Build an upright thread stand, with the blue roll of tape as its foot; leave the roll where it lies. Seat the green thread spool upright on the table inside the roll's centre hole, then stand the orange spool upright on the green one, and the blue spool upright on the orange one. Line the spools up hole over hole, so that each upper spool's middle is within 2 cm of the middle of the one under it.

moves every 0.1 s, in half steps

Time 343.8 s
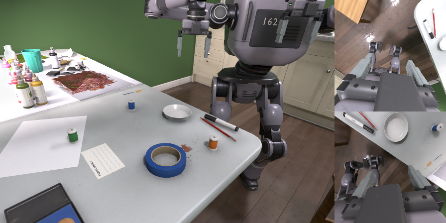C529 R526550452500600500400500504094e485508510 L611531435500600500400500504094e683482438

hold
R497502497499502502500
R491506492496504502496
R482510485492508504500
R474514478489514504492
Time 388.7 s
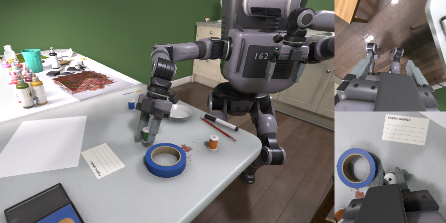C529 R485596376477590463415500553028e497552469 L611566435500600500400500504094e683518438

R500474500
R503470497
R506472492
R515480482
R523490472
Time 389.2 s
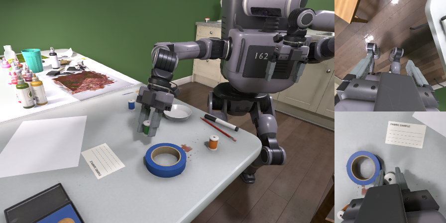C529 R487589374477590463415500553028e498550466 L611566435500600500400500504094e683518438

R525496466500498500500
R527498465
R526500462
R526500462
R525500464500498500500
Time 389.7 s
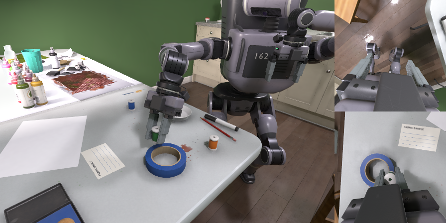C529 R494589365477590463415500552028e506549457 L611566435500600500400500504094e683518438

R524500465
R525500466499498502500
R523502469499498502500
R518508478
R512514486
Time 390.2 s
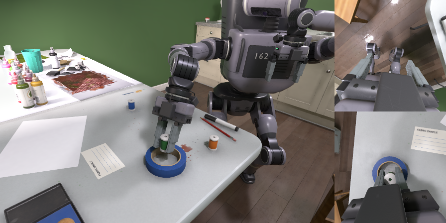C529 R499590357478590462414500551028e515548449 L611566435500600500400500504094e683518438

R505514494
R500512497
R500508500
hold
hold
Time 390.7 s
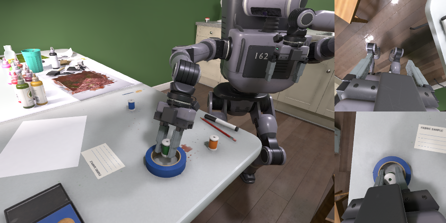C529 R500592356478590462414500551028e516550448 L611566435500600500400500504094e683518438

hold
R499502502
R499506502
R499512502
R502514501
R499516502
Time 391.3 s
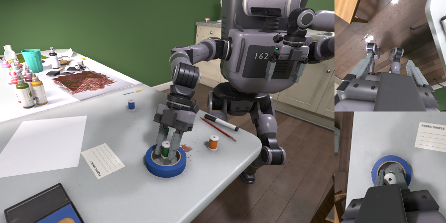C529 R500595356478590462414500551028e515550449 L611566435500600500400500504094e683518438

R499516502
R499516502
R502514501
R502512501
R500510500
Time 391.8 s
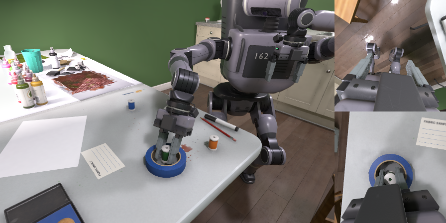C529 R500598357478590462414500551028e515552449 L611566435500600500400500504094e683518438

R500508500
R501506498
hold
hold
R500500500
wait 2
R500500500500498500514
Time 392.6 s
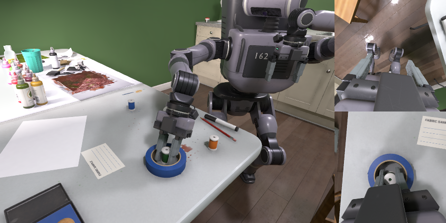C529 R500600356478590462414500551028e515553449 L611566435500600500400500504094e683518438

R500500500500500500508
hold
hold
hold
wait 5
R502496501
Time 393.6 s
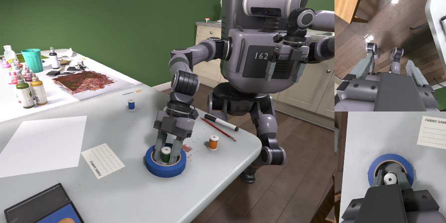C529 R500600356478590462414500551036e515553449 L611566435500600500400500504094e683518438

R503492500
R502484501
R500478503
R499472502
R500468500500500500503
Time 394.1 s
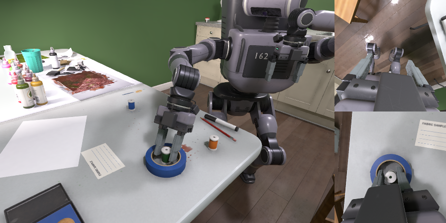C529 R500595357478590462414500551036e515551450 L611566435500600500400500504094e683518438

R501466498
R502466501501500498511
R506462502
R513462506500498500500
R529472511499494502500
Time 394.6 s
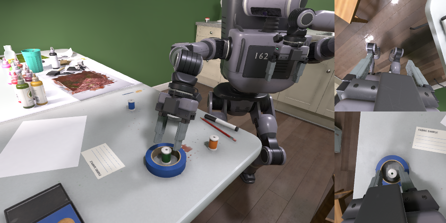C529 R502585357478590462413500550047e515546449 L611566435500600500400500504094e683518438

R543486517500492500500
R552496522500490500500
R556500526500490500503
R558502527501490498500
R560502524501490498504
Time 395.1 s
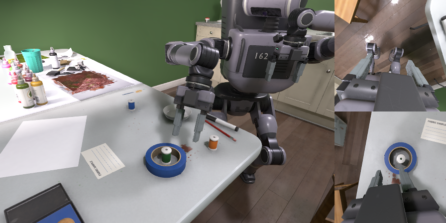C529 R515583363481590460410500543047e509547454 L611566435500600500400500504094e683518438

R560502524500490500500
R559502526500490500500
R558502524501490498500
R557502522503490500500
R550512518502492501500
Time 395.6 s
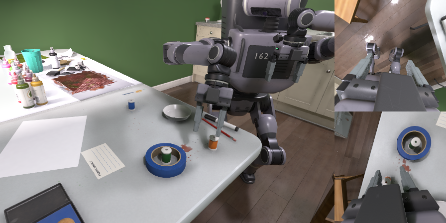C529 R531584369485590459406500534051e508547456 L611566435500600500400500504094e683518438

R538526514500494500504
R520542507
R506552502
R502550501
R499538502500498500503
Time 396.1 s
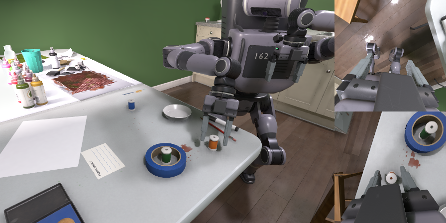C529 R536594371486590459405500532055e507551456 L611566435500600500400500504094e683518438

R499524502500498500494
R499518502500500500492
R500512500
R500508500
hold
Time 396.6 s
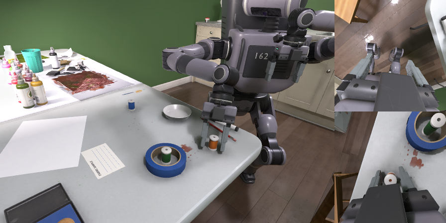C529 R536599371486590459405500531047e507553456 L611566435500600500400500504094e683518438

hold
hold
R502500501500500500494
R502502504500500500489
hold
hold
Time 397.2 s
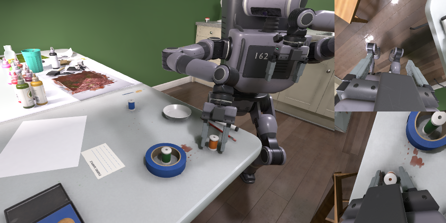C529 R536599372486590459405500531042e507553456 L611566435500600500400500504094e683518438

hold
R500500500500500500495
hold
R500500500500500500495
hold
